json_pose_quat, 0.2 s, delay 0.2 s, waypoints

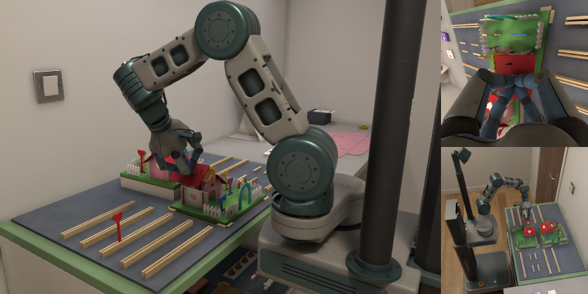R 447 41 151, 1 -57 -82, 70 59 -40, 6, tips 0 -12 154, 12 0 156, 0 13 155, -12 0 156. Base. Camera -152 761 470, 54 -80 -27, -83 -56 0
{"arm": {"position": [0.447, 0.041, 0.151], "rotation": [0.116, 0.362, 0.883, -0.275], "gripper": 0.006, "thumb": [0.000, -0.012, 0.154], "index": [0.012, 0.000, 0.156], "middle": [0.000, 0.013, 0.155], "ring": [-0.012, 0.000, 0.156]}, "base": [0.000, 0.000, 0.000]}

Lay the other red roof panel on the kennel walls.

{"arm": {"position": [0.448, 0.023, 0.123], "rotation": [0.117, 0.363, 0.883, -0.274], "gripper": 0.000, "thumb": [0.000, 0.012, 0.137], "index": [-0.026, 0.000, 0.123], "middle": [0.000, -0.024, 0.124], "ring": [0.026, 0.000, 0.123]}}
